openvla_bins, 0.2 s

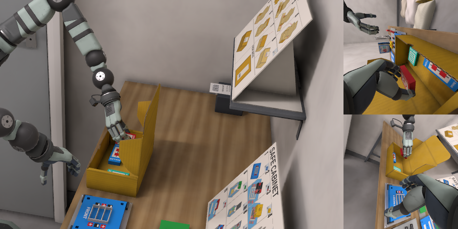R -308 164 1328, -11 83 54, 74 -30 61, 70, tips 12 -2 104, 17 81 105, 3 81 105, -11 81 102. L -150 72 1572, 55 75 38, 15 -53 84, 49, tips 14 -7 105, 17 -70 106, 3 -67 105, -11 -62 102. Base. Camera 1812, 10 -83 -54

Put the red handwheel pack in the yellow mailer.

128 128 128 128 128 128 224 128 128 128 128 128 128 128 128 128 128 128 128 141 144 137 128 128 128 109 128 128 128 128 128 128 128 128 128 128 128 128 128 128 128
